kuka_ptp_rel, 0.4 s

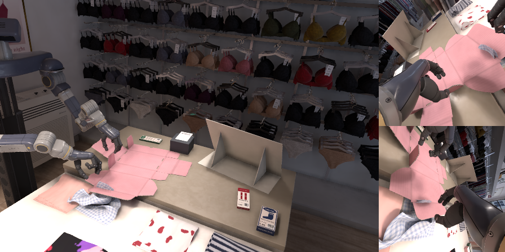R joints 32 68 -73 66 83 -48 -53, 665 -93 112, 39 2 -92, 33 93 17, 33, tips 15 23 124, 24 71 125, 6 71 125, -10 40 66, -21 39 60. L joints 7 42 -32 88 -1 -94 37, 584 118 109, 1 0 -100, -97 -23 -1, 37, tips 15 -21 124, 24 -73 125, 6 -73 125, -10 -40 66, -22 -40 59. Torso joints 610. Base. Camera 1460 -783 820, -40 82 -41, 88 46 7

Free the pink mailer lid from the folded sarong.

R: PTP_REL {A1 -3.63, A2 1.26, A3 -1.24, A4 -1.58, A5 4.46, A6 -4.21, A7 -19.37}
R: GRIP(31.6)
R: SET_thumb({thumb_x -0.9, thumb_y 0.3, thumb_z 0.0})
R: SET_middle({middle_x 0.0, middle_y -1.1, middle_z 0.0})
L: PTP_REL {A1 0.79, A2 -1.74, A3 -0.22, A4 -0.16, A5 -0.72, A6 1.48, A7 0.20}
L: GRIP(36.9)
SET_torso({t1 0.9})
